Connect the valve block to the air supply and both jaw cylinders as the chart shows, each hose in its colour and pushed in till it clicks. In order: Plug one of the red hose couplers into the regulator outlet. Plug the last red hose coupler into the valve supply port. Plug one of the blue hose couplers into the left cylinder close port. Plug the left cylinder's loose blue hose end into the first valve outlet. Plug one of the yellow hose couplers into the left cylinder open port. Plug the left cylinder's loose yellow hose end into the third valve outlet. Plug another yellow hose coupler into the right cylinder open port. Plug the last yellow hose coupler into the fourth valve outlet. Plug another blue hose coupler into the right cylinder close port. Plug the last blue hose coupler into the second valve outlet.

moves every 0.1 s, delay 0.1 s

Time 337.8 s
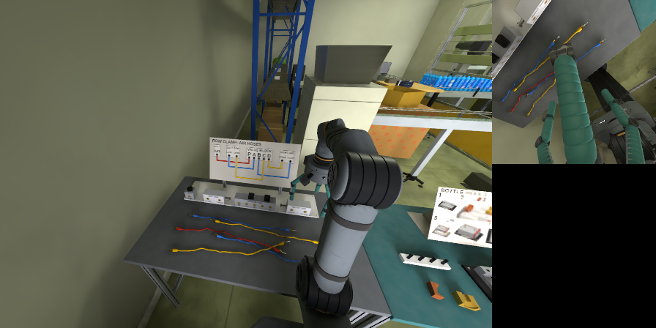C535 R564626362500600500599500483128e550548305

hold
B500503500
B500510500
B500519500
B500529500
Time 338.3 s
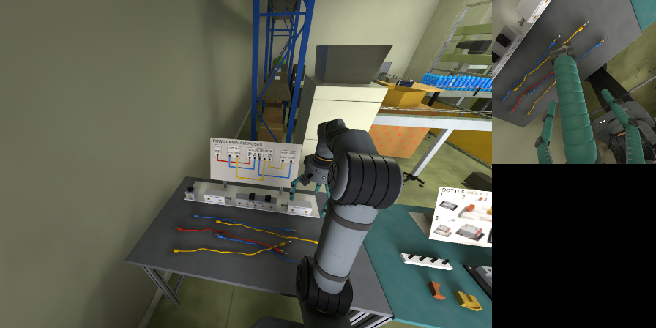C535 R563626362500600500599500483128e550548305

B500538500
B500545500
B500552500
B500558500
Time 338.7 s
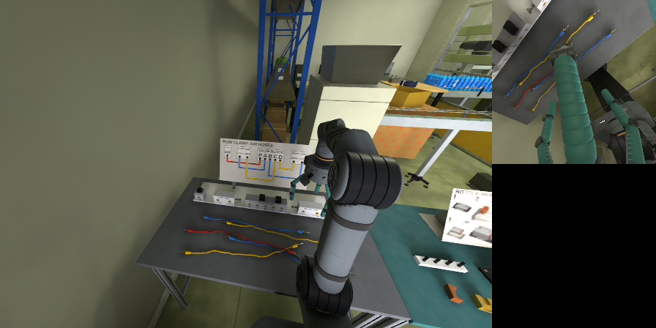C535 R563626362500600500599500483128e553548304

B501563500
B501565501
B500567501
B500568500
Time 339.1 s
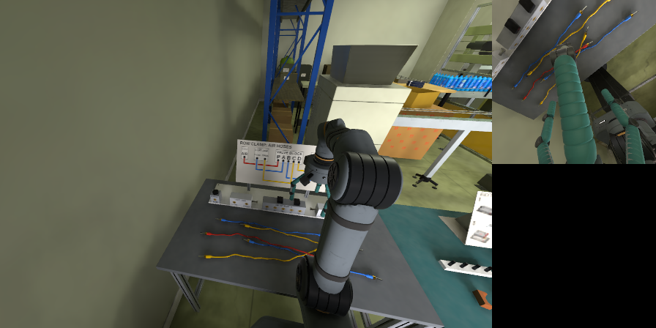C535 R564626362500600500599500483128e554548304

B500567500
B500565500
B500561500
B500556500
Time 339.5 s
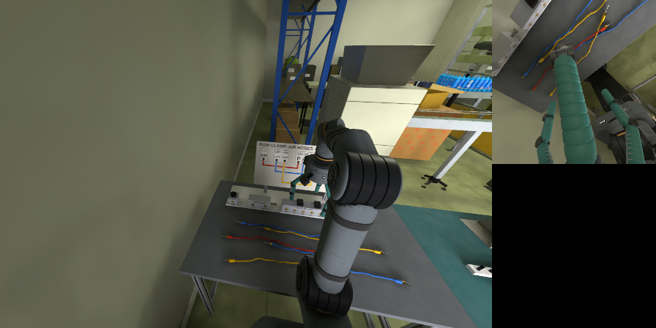C535 R564626362500600500599499483128e554548304

B501550500
B501543500
B500535500
B500527500
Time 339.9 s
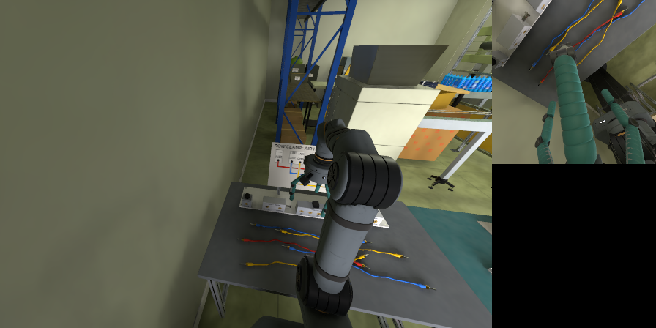C535 R564626362501600500599499483128e553547304

B500517500
B500508500
hold
hold
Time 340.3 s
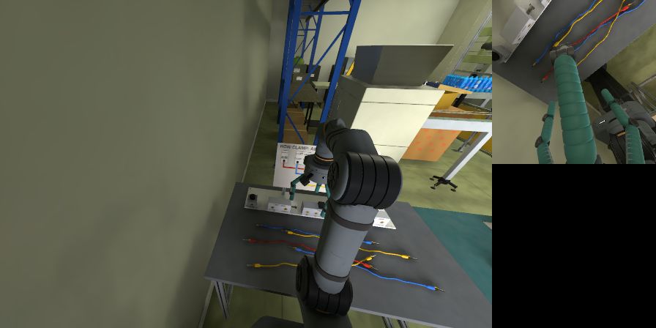C535 R564626362501600500599499483128e551548305

hold
hold
hold
hold
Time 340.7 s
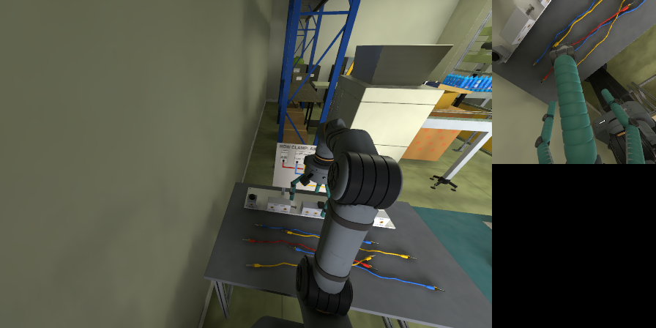C535 R564626362500600500599500483128e551548305

hold
R494505501500498500460
R487513502500495500460
R476525504500492500460
R466536505500489500460
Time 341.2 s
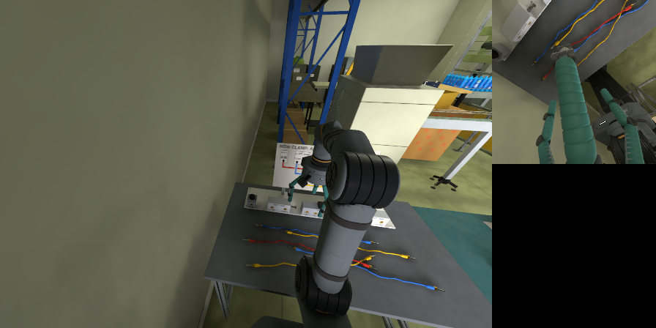C535 R561629362500600500599500487121e549548305

R460543507500488500460
R457546507501488500460
R457547507501487500460
R457547506501487500460
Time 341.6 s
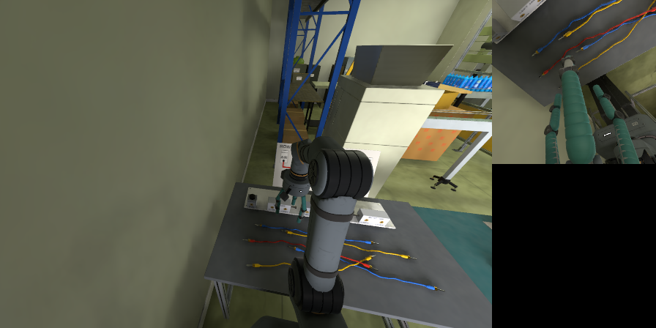C535 R545647365500600499600500504086e542549312

R457548506501488500468
R457549506501488501500
R459549504501487501500
R463548502501487500500
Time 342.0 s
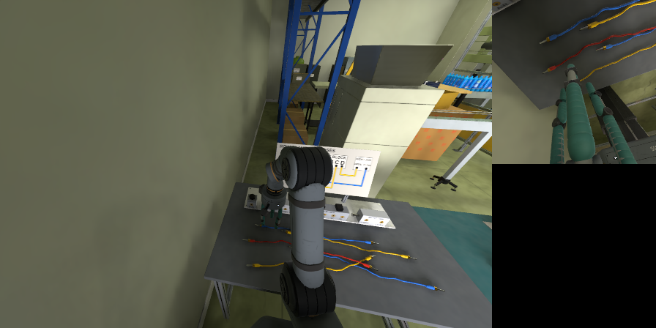C535 R526669367501600499597499523050e532556324

R469545502501487500500
R474540503501488501500
R482528503501491501500
R490516502501494501500
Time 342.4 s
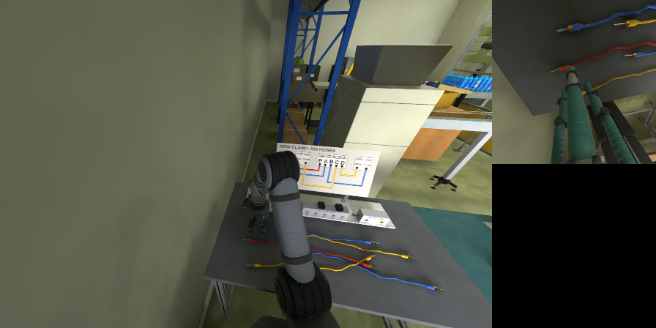C535 R512689368502600499591499541045e521567336

R496507501
R499502501501499501500
hold
hold
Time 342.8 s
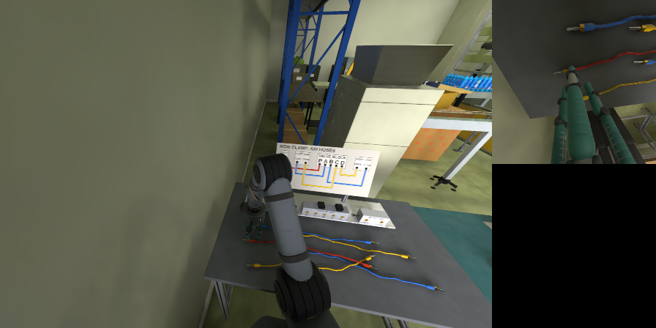C535 R509693369501600500589500546045e518570339

R501506499500502500500
R501513498500503500500
R501521497500505500500
R502528496500506500500
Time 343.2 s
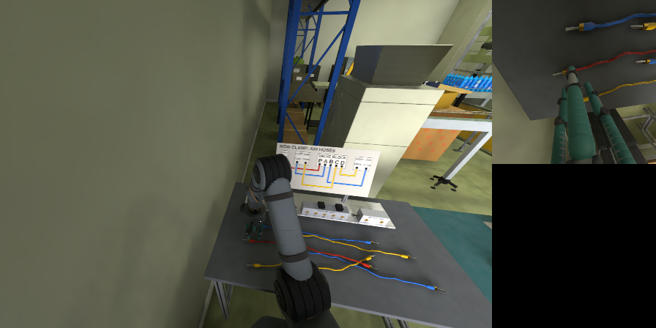C535 R510696368501600500590500544045e518571340

R502529497
R501525498501502500500
R500517500
R500510500
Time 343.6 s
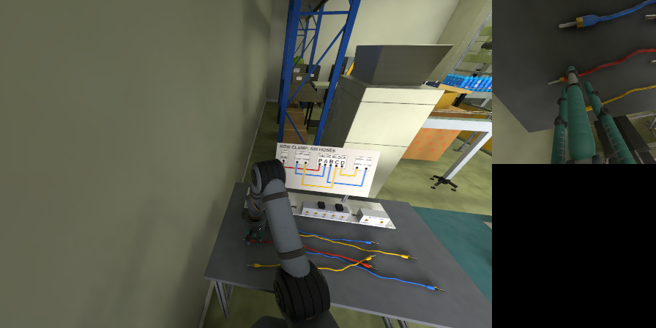C535 R510708367501600500592500538045e516579345

hold
hold
hold
R500500500500500500468
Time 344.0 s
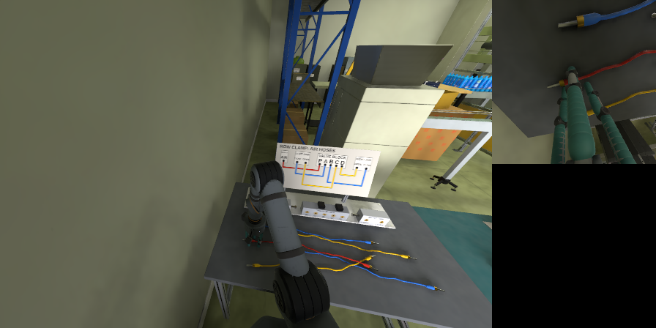C535 R510710367501600500593499538045e516581347

hold
hold
hold
hold
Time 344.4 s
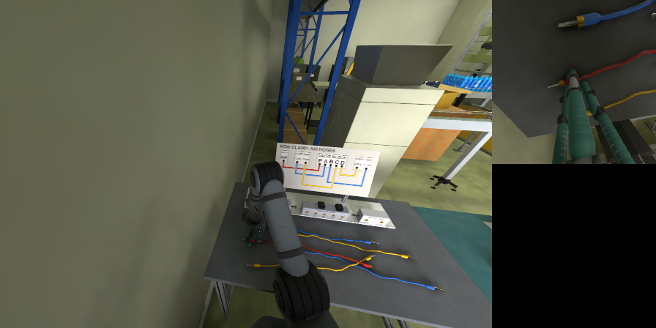C535 R510710367501600500593499538027e516581347

hold
hold
hold
R500500500500500500492
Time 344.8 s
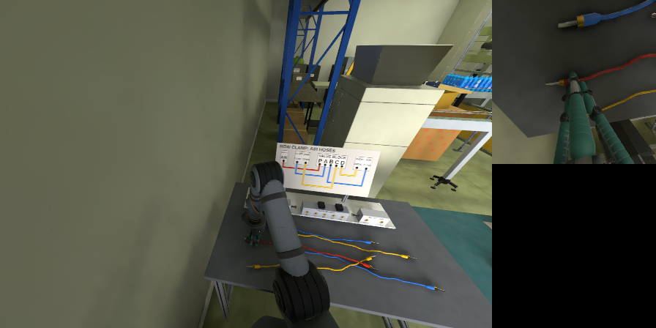C535 R510710367501600500593499538018e516581347

hold
hold
hold
hold
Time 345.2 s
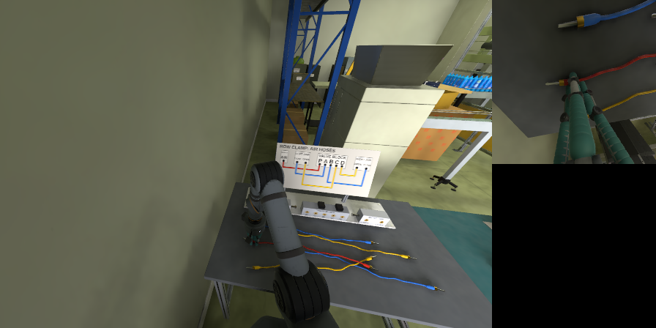C535 R510710367501600500593499538018e516581347

hold
hold
R499492500
R499484500
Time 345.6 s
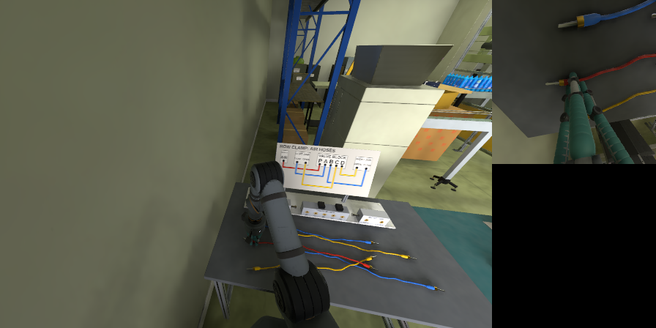C535 R510710367501600500593499538018e516581347

R499474501
R499469501
R499474500
R500483500
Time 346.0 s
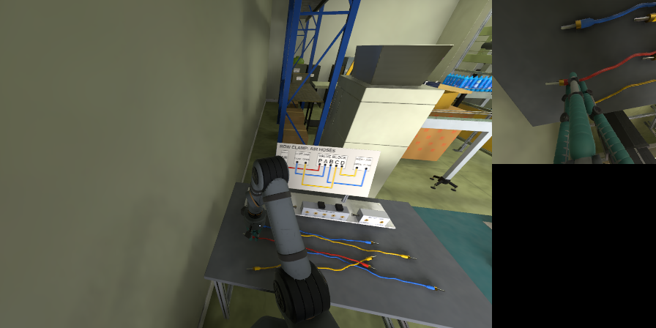C535 R510698368500600501593499538018e517573342

R500492500
hold
hold
hold
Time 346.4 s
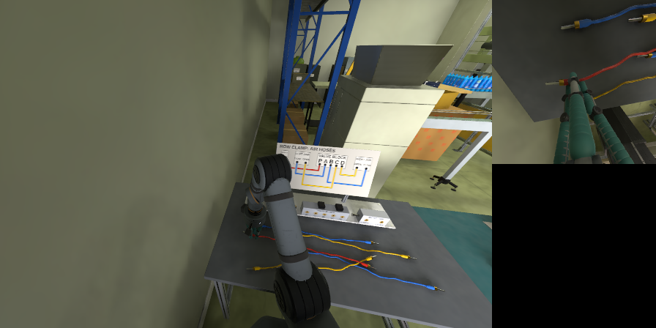C535 R510695367501600500593499538018e518570339

B500505500
B500517500
B500526500
B500524500
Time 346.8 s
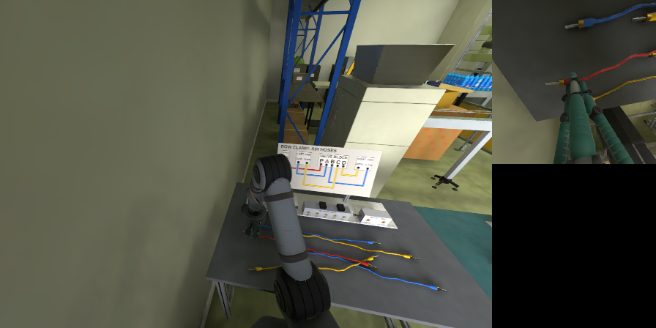C535 R509695367500600500593500538018e518570339

hold
hold
hold
R502499500
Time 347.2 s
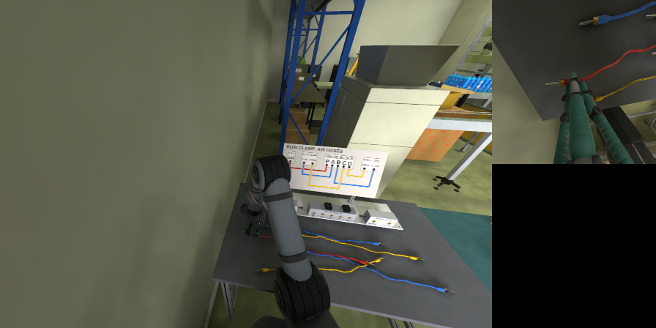C535 R510695367501600500593499538018e517570339

hold
hold
hold
hold
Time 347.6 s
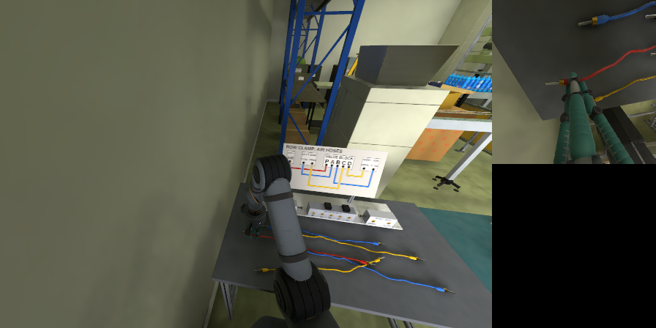C535 R510695367501600500593499538018e518570339

hold
hold
hold
R501500503500506501500
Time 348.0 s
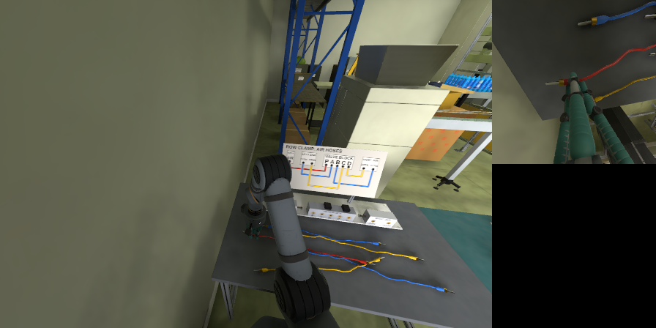C535 R510695367501600500593499538018e518570339

R501500507500513501500
R501501513500522502500
R501501518500529503500
R502501521500532504500
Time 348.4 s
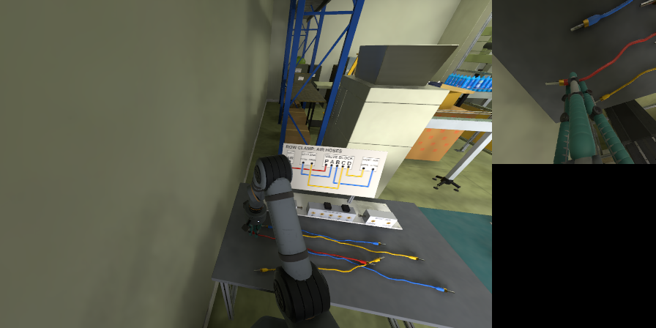C535 R510696372498600500599502513018e519571340

R503501523500533504500
R502501523500534504500
R501501523499534504500
R501501524498533504500
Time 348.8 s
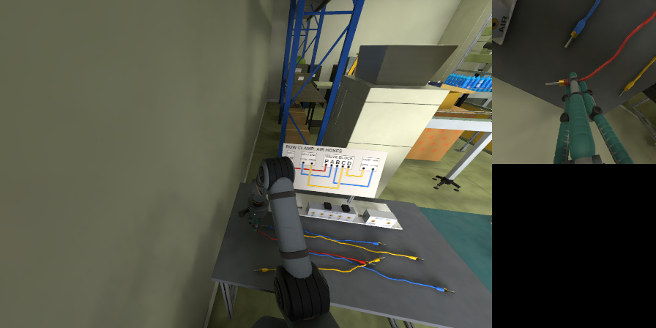C535 R511696381493600501593507463018e522575344

R502502524498532504500
R502503523498531504500
R502504522498528504500
R502507521499518503500
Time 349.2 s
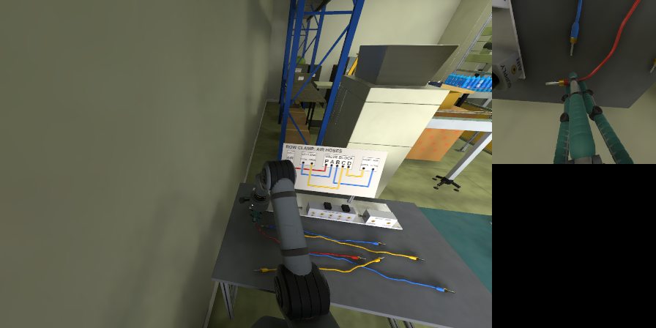C535 R512697392488599501564509424018e525581349

R503509520500509502500
R503509519
R504507516501501500500
R503505512
